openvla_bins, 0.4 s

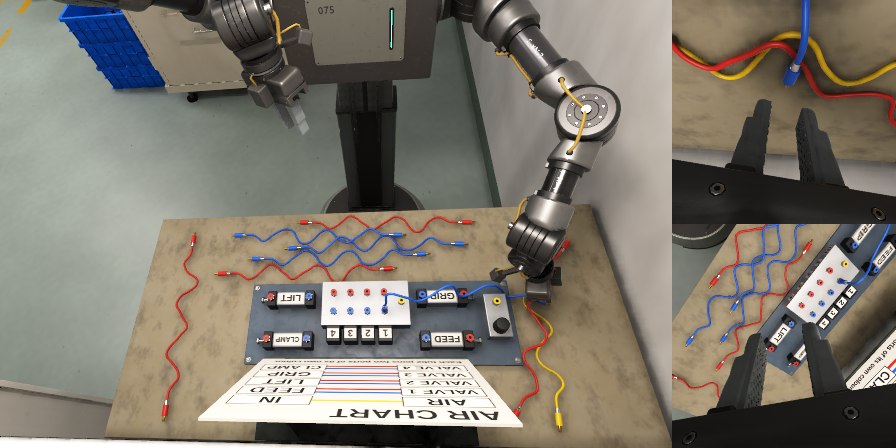R -78 -190 751, 30 57 76, 73 38 -57, 30. L 507 167 959, 49 52 70, 26 -86 45, 22. Base. Camera 1048, -11 -49 -87

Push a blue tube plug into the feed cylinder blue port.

128 128 128 128 128 128 70 118 131 142 132 116 136 51 128 128 128
